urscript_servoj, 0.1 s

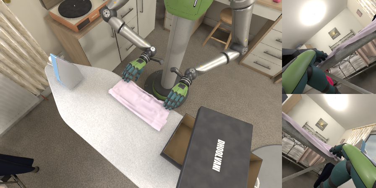R joints 51 29 -109 103 -40 -95 114, 521 -90 845, 76 -9 -64, 64 -6 76, 96, tips 15 -12 123, 21 106 124, 4 107 125, -13 107 122, -28 104 102. L joints -1 27 -32 102 -69 -28 94, 555 165 845, 77 -8 -63, -63 5 -78, 96, tips 15 12 123, 21 -106 124, 4 -106 125, -13 -107 122, -28 -104 102. Camera 900 217 1588, -39 -25 -89, -51 86 -2
servoj([0.8937, 0.5018, -1.9033, 1.7954, -0.7011, -1.6554, 1.9854]) # right
rq_move(0) # right
set_thumb([0.015, -0.012, 0.123]) # right
set_index([0.021, 0.106, 0.124]) # right
set_middle([0.004, 0.107, 0.125]) # right
set_ring([-0.013, 0.107, 0.122]) # right
set_little([-0.028, 0.104, 0.102]) # right
servoj([-0.0130, 0.4794, -0.5515, 1.7858, -1.2035, -0.4892, 1.6369]) # left
rq_move(0) # left
set_thumb([0.015, 0.012, 0.123]) # left
set_index([0.021, -0.106, 0.124]) # left
set_middle([0.004, -0.106, 0.125]) # left
set_ring([-0.013, -0.107, 0.122]) # left
set_little([-0.028, -0.104, 0.102]) # left

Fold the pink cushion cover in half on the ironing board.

servoj([0.8973, 0.5066, -1.9029, 1.8171, -0.7000, -1.6666, 1.9738]) # right
set_middle([0.004, 0.106, 0.126]) # right
set_ring([-0.012, 0.106, 0.122]) # right
set_little([-0.028, 0.105, 0.103]) # right
servoj([-0.0177, 0.4936, -0.5567, 1.8103, -1.1792, -0.5030, 1.6183]) # left
set_middle([0.004, -0.105, 0.126]) # left
set_ring([-0.013, -0.106, 0.122]) # left
set_little([-0.028, -0.104, 0.103]) # left
